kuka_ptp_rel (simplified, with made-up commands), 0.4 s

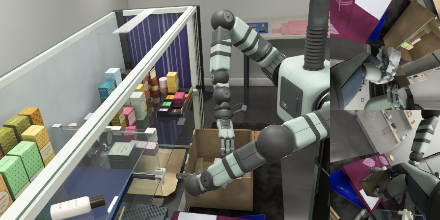R joints 141 14 30 132 -7 4 -67, 364 3 370, 7 6 -100, 20 98 7, 45, tips 17 11 105, 17 70 106, 3 67 106, -11 66 102. L joints 102 24 36 80 -7 -77 79, 412 47 337, -54 -83 13, 39 -11 91, 0, tips 9 -37 103, 18 -41 105, 3 -44 108, -10 -38 102. Torso joints 824. Base. Camera 702 966 1093, -11 -88 -46, -98 19 -11

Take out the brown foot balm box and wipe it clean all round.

R: PTP_REL {A1 1.28, A2 -1.83, A3 -0.75, A4 1.73, A5 -1.98, A6 -3.78, A7 -22.76}
R: GRIP(30.4)
L: PTP_REL {A1 2.25, A2 -7.14, A3 -5.23, A4 -3.18, A5 -14.94, A6 -0.72, A7 -23.82}
